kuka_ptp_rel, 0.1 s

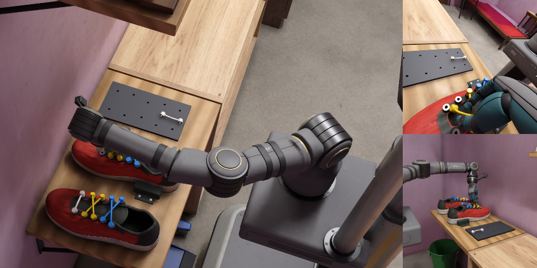R joints -51 82 -85 58 54 101 146, 540 88 102, 32 -13 -94, -83 -51 -21, 5, tips 13 26 105, 13 52 105, 5 37 62. Torso joints 458. Base. Camera 217 901 1515, 7 -54 -84, -95 -30 11

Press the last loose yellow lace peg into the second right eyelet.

PTP_REL {A1 0.09, A2 -0.17, A3 -0.07, A4 -0.18, A5 -0.10, A6 0.19, A7 -0.01}
GRIP(5.6)
